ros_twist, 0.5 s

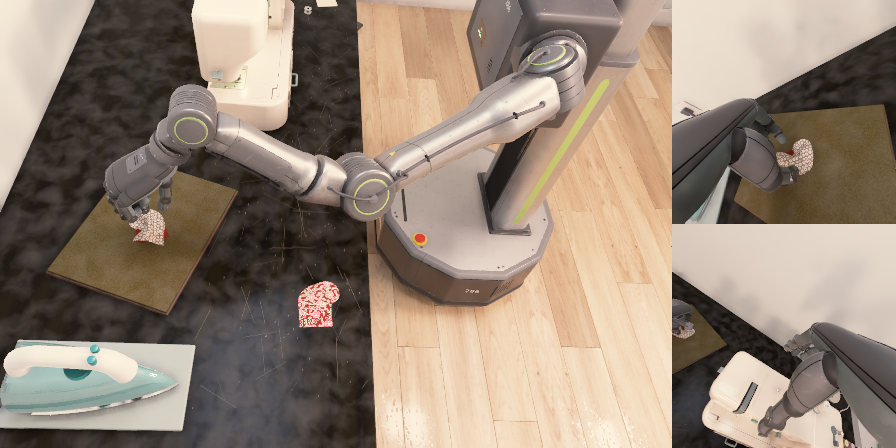R 695 140 438, 0 0 -100, 100 0 0, 114, tips 18 -13 147, 25 124 148, 5 125 149, -15 125 145, -33 123 122. L 852 495 73, -1 0 -100, -95 -31 1, 26, tips 18 -26 148, 18 -87 149, 7 -52 88, -12 -48 78, -25 -46 71. Camera 575 1075 874, -8 -57 -82, -100 0 9

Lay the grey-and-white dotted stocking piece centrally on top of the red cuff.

right_twist: {linear: {x: 0.000, y: 0.000, z: 0.000}, angular: {x: 0.00, y: 0.00, z: 0.00}}
right_gripper: {position: 0.114}
right_thumb: {thumb_x: 0.000, thumb_y: 0.000, thumb_z: 0.000}
right_index: {index_x: 0.000, index_y: 0.000, index_z: 0.000}
right_middle: {middle_x: 0.000, middle_y: 0.000, middle_z: 0.000}
right_ring: {ring_x: 0.000, ring_y: 0.000, ring_z: 0.000}
right_little: {little_x: 0.000, little_y: 0.000, little_z: 0.000}
left_twist: {linear: {x: -0.042, y: 0.032, z: -0.044}, angular: {x: 0.00, y: 0.00, z: 0.00}}
left_gripper: {position: 0.025}
left_thumb: {thumb_x: 0.000, thumb_y: 0.000, thumb_z: 0.000}
left_index: {index_x: 0.000, index_y: 0.000, index_z: 0.000}
left_middle: {middle_x: 0.000, middle_y: 0.000, middle_z: 0.000}
left_ring: {ring_x: 0.000, ring_y: 0.000, ring_z: 0.000}
left_little: {little_x: 0.000, little_y: 0.000, little_z: 0.000}
